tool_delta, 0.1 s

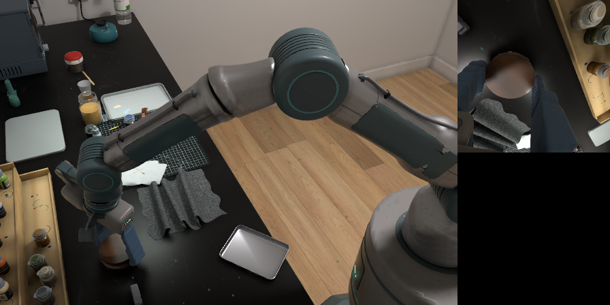R -268 724 544, -19 98 10, -87 -21 45, 77. Camera 760, 0 66 75, 100 0 0

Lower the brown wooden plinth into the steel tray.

R499502479500500500491
